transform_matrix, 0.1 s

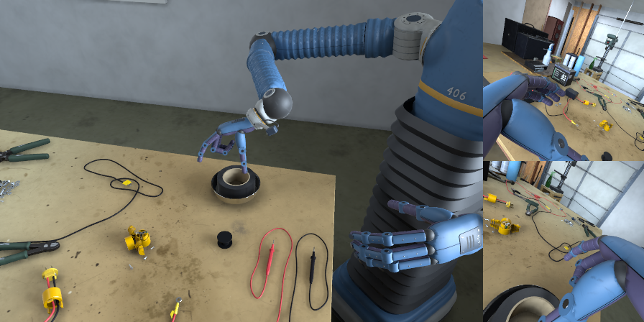R 760 -254 108, 38 9 -92, 76 -59 26, 83, tips 15 -26 139, 15 109 143, 6 35 80, -9 31 71. L 729 242 294, 27 -87 -40, -96 -25 -12, 116, tips 15 27 139, 23 -111 142, 6 -111 142, -11 -111 137. Camera 1155 482 749, -42 -68 -60, -85 53 0
right matrix: 0.524 0.761 0.383 0.760 0.800 -0.594 0.085 -0.254 0.292 0.261 -0.920 0.108; gripper: 0.083; thumb: 0.015 -0.026 0.139; index: 0.015 0.109 0.143; middle: 0.006 0.035 0.080; ring: -0.009 0.031 0.071
left matrix: -0.005 -0.962 0.274 0.729 -0.417 -0.247 -0.874 0.242 0.909 -0.119 -0.400 0.294; gripper: 0.116; thumb: 0.015 0.027 0.139; index: 0.023 -0.111 0.142; middle: 0.006 -0.111 0.142; ring: -0.011 -0.111 0.137

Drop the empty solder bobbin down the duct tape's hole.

right matrix: 0.496 0.784 0.373 0.770 0.816 -0.568 0.107 -0.232 0.296 0.252 -0.921 0.109; gripper: 0.071; thumb: 0.015 -0.017 0.142; index: 0.015 0.101 0.143; middle: 0.007 0.034 0.081
left matrix: -0.006 -0.962 0.274 0.729 -0.417 -0.247 -0.874 0.242 0.909 -0.120 -0.400 0.294
